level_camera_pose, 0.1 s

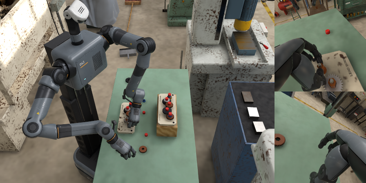R -129 1241 762, 0 100 0, 88 0 -47, 43, tips 17 6 120, 27 87 121, 6 44 75, -13 40 67. L -123 1326 1038, -36 93 -2, -11 -2 99, 2, tips 17 -32 107, 25 -57 109, 6 -45 64, -14 -43 56. Base. Camera 1358, -4 70 71, 100 5 0
R468810440500600500588500453043t500500500i500500500m500500500r500500500 L469832510464593498489498599002t500500500i500500500m500500500r500500500 B500500500

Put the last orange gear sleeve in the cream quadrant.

L469831509464593498489498599004t500502500i500499500
